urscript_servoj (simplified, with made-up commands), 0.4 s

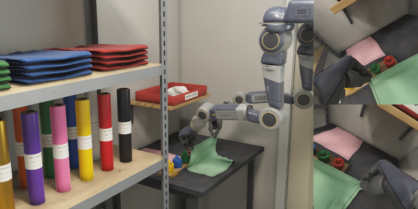R joints -7 5 -10 78 0 -44 21, 490 -68 874, 0 21 -98, 100 0 0, 0, tips 18 40 124, 24 51 126, 7 46 125, -10 43 56, -22 42 51. L joints 1 3 0 80 14 -46 -3, 491 158 875, 0 -21 -98, -100 0 0, 0, tips 16 -43 125, 25 -50 126, 3 -45 124, -10 -43 56, -22 -42 51. Torso joints 773. Base. Camera -461 1659 1490, 59 -77 -22, -80 -61 -2
right: servoj([-0.1253, 0.0900, -0.1694, 1.3538, -0.0031, -0.7675, 0.3681])
right: rq_move(255)
right: set_thumb([0.018, 0.040, 0.124])
right: set_index([0.024, 0.051, 0.126])
right: set_middle([0.007, 0.046, 0.125])
right: set_ring([-0.010, 0.043, 0.056])
right: set_little([-0.022, 0.042, 0.051])
left: servoj([0.0202, 0.0489, -0.0013, 1.3956, 0.2482, -0.8021, -0.0570])
left: rq_move(255)
left: set_thumb([0.016, -0.043, 0.125])
left: set_index([0.025, -0.050, 0.126])
left: set_middle([0.003, -0.045, 0.124])
left: set_ring([-0.010, -0.043, 0.056])
left: set_little([-0.022, -0.042, 0.051])
set_torso([0.773])
set_base([0.000, 0.000, 0.0000])

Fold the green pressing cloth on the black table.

right: servoj([-0.1400, 0.0206, -0.1791, 1.3988, -0.0750, -0.7083, 0.4173])
right: set_thumb([0.017, 0.058, 0.117])
right: set_index([0.021, 0.040, 0.122])
right: set_middle([0.005, 0.038, 0.121])
right: set_ring([-0.010, 0.044, 0.056])
right: set_little([-0.021, 0.042, 0.051])
left: servoj([0.0203, -0.0212, -0.0012, 1.4420, 0.2572, -0.7492, -0.0751])
left: rq_move(254)
left: set_thumb([0.017, -0.064, 0.118])
left: set_index([0.021, -0.039, 0.122])
left: set_middle([0.005, -0.038, 0.121])
left: set_ring([-0.011, -0.043, 0.056])
left: set_little([-0.021, -0.041, 0.051])
set_base([0.000, 0.000, 0.0004])
